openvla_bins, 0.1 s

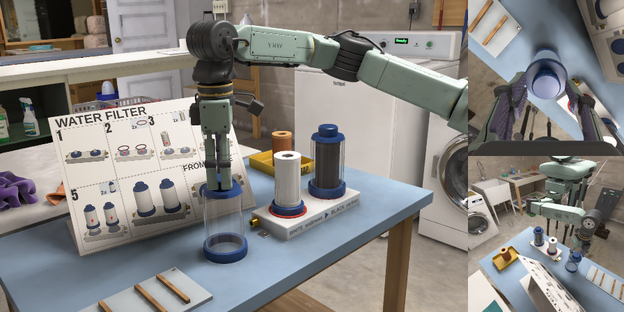R -25 33 824, 5 95 32, 4 -32 95, 60. Camera 1264, -5 -95 -32

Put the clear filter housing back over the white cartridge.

128 129 128 128 128 128 127
